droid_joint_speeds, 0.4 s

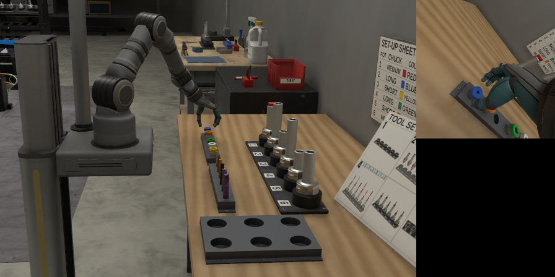R joints -51 38 9 100 -66 39 107, 386 373 67, 0 0 -100, 100 3 0, 44, tips 13 11 105, 20 68 105, 5 67 105. Torso joints 573. Base. Camera 211 -1543 616, 9 95 -30, 100 -9 2

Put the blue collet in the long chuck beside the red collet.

[-0.03, 0.09, -0.04, -0.02, -0.07, -0.05, 0.10, 0.45, 0.000, 0.000, 0.000, 0.000, 0.000, 0.000, 0.000, 0.000, 0.000, 0.000, 0.000, 0.000, 0.000]
